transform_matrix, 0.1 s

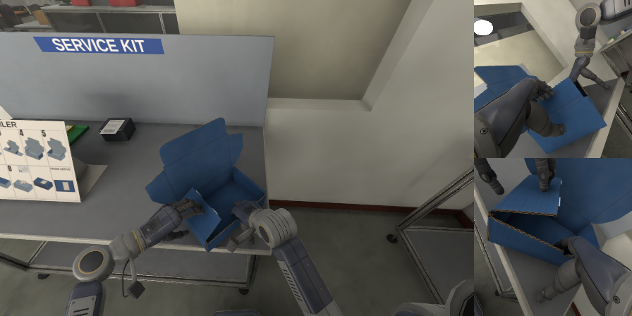R 401 -35 864, 4 1 -100, 89 45 4, 96, tips 15 -12 123, 21 105 124, 4 107 125, -13 107 122, -28 103 103. L 382 119 940, 43 -52 -74, -47 57 -67, 69, tips 15 -6 125, 21 -90 126, 4 -90 125, -12 -90 121, -28 -91 109. Base. Camera 109 -3 1475, 71 -3 -70, -5 -100 0
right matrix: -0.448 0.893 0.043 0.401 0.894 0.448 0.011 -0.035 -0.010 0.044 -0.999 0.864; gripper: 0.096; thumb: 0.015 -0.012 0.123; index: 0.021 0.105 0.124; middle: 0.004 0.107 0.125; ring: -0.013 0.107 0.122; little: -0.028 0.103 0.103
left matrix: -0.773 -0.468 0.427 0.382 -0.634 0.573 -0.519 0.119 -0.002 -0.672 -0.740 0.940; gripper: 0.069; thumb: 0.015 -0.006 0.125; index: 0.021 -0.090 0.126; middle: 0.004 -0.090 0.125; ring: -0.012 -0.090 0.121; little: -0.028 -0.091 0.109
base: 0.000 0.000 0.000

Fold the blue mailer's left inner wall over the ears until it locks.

right matrix: -0.451 0.893 -0.003 0.399 0.893 0.451 -0.004 -0.035 -0.002 -0.004 -1.000 0.854; middle: 0.004 0.105 0.127; little: -0.028 0.104 0.102
left matrix: -0.773 -0.498 0.393 0.386 -0.634 0.605 -0.482 0.115 0.002 -0.621 -0.784 0.935; gripper: 0.036; thumb: 0.017 -0.033 0.122; index: 0.021 -0.075 0.125; middle: 0.004 -0.081 0.124; ring: -0.012 -0.088 0.121; little: -0.027 -0.089 0.109
